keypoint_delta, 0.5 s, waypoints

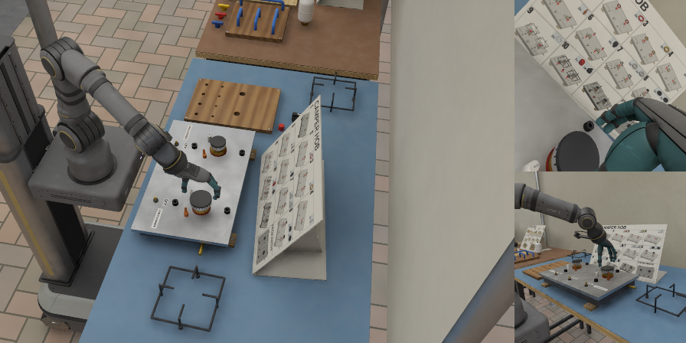R -117 1118 891, 1 100 0, 99 -1 -17, 71, tips 13 -3 105, 20 81 106, 6 81 105. Base. Camera 1229, 2 76 65, 100 -3 0

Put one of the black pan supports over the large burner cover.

R498462471504501518501498476t500498500i500501500m500502500
